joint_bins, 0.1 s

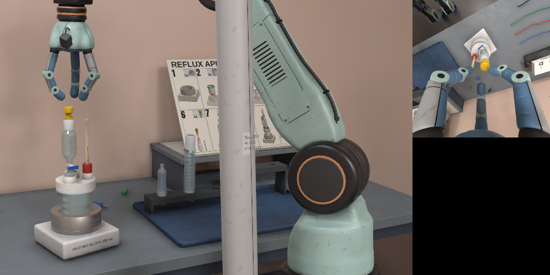R joints -37 22 64 -5 87 0, 441 315 1226, 2 0 -100, 79 61 2, 34, tips 0 -25 146, 21 13 146, -21 12 146. Torso joints 289. Base. Camera -776 640 1403, 86 -46 -21, -46 -89 3

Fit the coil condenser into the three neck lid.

132 126 130 129 127 113 64 128 126 128 129 128 128 127 128 128 128 128 128 128
